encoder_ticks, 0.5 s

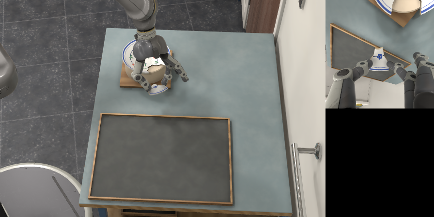R joints -34 70 -57 103 41 47 -46, 578 -170 950, -5 -35 -93, 99 -15 0, 38, tips 0 -32 176, 30 98 175, 0 29 178, -30 95 176. Torso joints 931. Base. Camera -72 -1169 2359, 34 50 -79, 83 -56 0
1656,2848,1403,3218,2517,2583,1519,38,0,-32,176,30,98,175,0,29,178,-30,95,176,931,0,0,2048

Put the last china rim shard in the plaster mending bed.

1523,2977,1340,3052,2402,2721,1707,23,0,-21,173,30,98,175,0,14,173,-30,95,176,932,0,0,2048
